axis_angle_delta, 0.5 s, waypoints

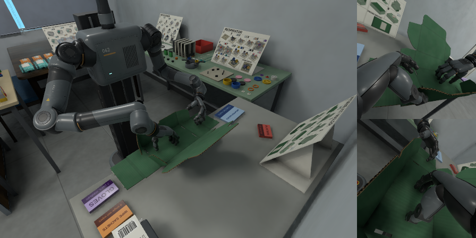R 480 -34 819, 1 -1 -100, 4 100 -1, 67, tips 17 4 123, 27 88 125, 6 88 124, -16 89 121. L 433 177 847, 6 -93 -37, -100 -5 -4, 69, tips 16 -3 123, 27 -89 124, 6 -89 124, -16 -89 121. Base. Camera 1012 -360 1458, -62 48 -62, 64 77 -4

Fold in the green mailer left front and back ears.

right position: -0.1 -0.2 -1.2; rotation: -0.97 0.23 -0.03 2.2; gripper: 7.2; thumb: 0.0 0.0 0.0; index: 0.0 0.4 0.0; middle: 0.0 0.6 0.1; ring: 0.0 0.1 0.0
left position: 3.6 -3.1 0.5; rotation: 0.17 0.04 0.98 0.3; gripper: 6.8; thumb: 0.0 -0.2 0.0; index: 0.0 0.0 0.0; middle: 0.0 0.0 0.0; ring: 0.0 0.0 0.0
base: 0.0 0.0 0.0
